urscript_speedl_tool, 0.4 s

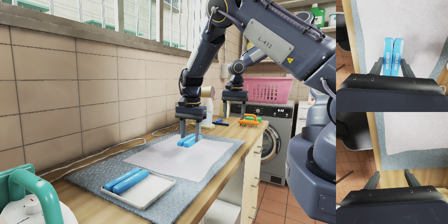R 313 180 947, 0 100 0, -85 0 52, 70. L 88 227 758, 0 100 0, -85 0 52, 50. Base. Camera 305, 0 17 99, 100 -1 0

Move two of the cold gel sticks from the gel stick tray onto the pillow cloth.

speedl(in_tool([-0.001, 0.000, 0.000, 0.00, 0.00, 0.00]), a=5) # right
rq_move(93) # right
speedl(in_tool([-0.214, 0.018, 0.024, 0.01, 0.01, -0.02]), a=5) # left
rq_move(152) # left
set_base([0.000, 0.000, 0.000])
